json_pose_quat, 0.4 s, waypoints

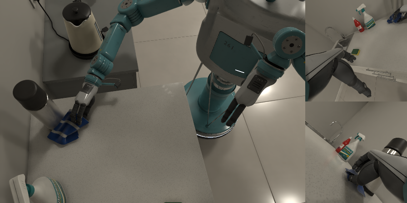R 719 -342 940, 69 15 -71, 69 15 70, 22, tips 15 28 124, 21 65 126, 4 65 125. L 447 88 1135, 0 0 -100, -100 0 0, 96, tips 15 12 123, 21 -106 124, 4 -106 125. Camera 829 36 1749, -37 -23 -90, -58 82 3
{"right": {"position": [0.719, -0.342, 0.940], "rotation": [0.238, 0.581, 0.719, 0.298], "gripper": 0.022, "thumb": [0.015, 0.028, 0.124], "index": [0.021, 0.065, 0.126], "middle": [0.004, 0.065, 0.125]}, "left": {"position": [0.447, 0.088, 1.135], "rotation": [0.000, 0.707, -0.707, 0.000], "gripper": 0.096, "thumb": [0.015, 0.012, 0.123], "index": [0.021, -0.106, 0.124], "middle": [0.004, -0.106, 0.125]}}

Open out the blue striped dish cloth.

{"right": {"position": [0.718, -0.342, 0.940], "gripper": 0.006, "thumb": [0.015, 0.036, 0.124], "index": [0.021, 0.055, 0.126], "middle": [0.004, 0.057, 0.125]}}
